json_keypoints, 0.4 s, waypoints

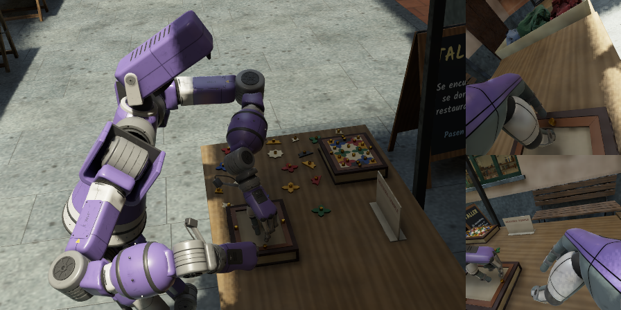R 335 -347 212, -5 71 -70, 100 7 0, 15, tips 15 26 124, 15 68 125, 6 44 74, -10 40 66. L 379 -123 89, 1 -2 -100, -60 80 -2, 13, tips 15 -27 125, 15 -67 125, 6 -43 74, -10 -40 66. Base. Camera 438 -1413 1135, -8 85 -51, 100 4 -9
{"right": {"points": [340.9, -431.7, 296.8, 318.0, -347.8, 212.2, 352.8, -345.6, 212.2], "thumb": [15.1, 25.9, 124.4], "index": [15.5, 67.7, 125.4], "middle": [6.5, 43.7, 74.1], "ring": [-10.0, 40.2, 65.7]}, "left": {"points": [376.8, -121.2, 209.2, 368.7, -110.4, 88.8, 388.4, -136.5, 89.6], "thumb": [15.3, -27.3, 124.7], "index": [15.2, -66.9, 125.5], "middle": [6.1, -43.1, 74.1], "ring": [-10.0, -40.5, 66.0]}, "base": [0.0, 0.0, 0.000]}

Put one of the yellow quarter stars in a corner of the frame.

{"right": {"points": [340.8, -431.3, 296.7, 317.7, -347.5, 212.1, 352.8, -345.3, 212.2], "thumb": [14.8, 25.8, 124.4], "index": [15.3, 68.1, 125.3], "middle": [6.4, 43.8, 74.3], "ring": [-9.9, 40.3, 65.4]}, "left": {"points": [315.5, 21.2, 218.5, 310.1, 36.9, 98.5, 319.7, 5.9, 98.4], "thumb": [15.3, -27.4, 124.7], "index": [14.8, -67.1, 125.3], "middle": [6.1, -43.3, 74.4], "ring": [-10.0, -40.7, 65.2]}, "base": [-0.1, 0.0, 0.000]}
